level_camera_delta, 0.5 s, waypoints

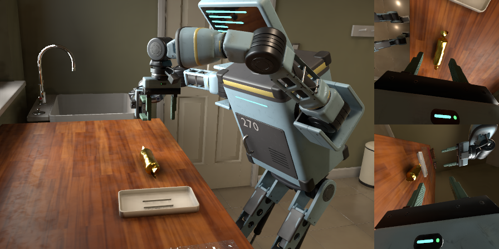R -150 347 1334, 26 0 -97, 3 -100 0, 60. L -71 300 1083, 0 100 0, -96 0 -26, 64. Camera 495, 1 29 96, 100 -4 0

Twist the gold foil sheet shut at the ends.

done
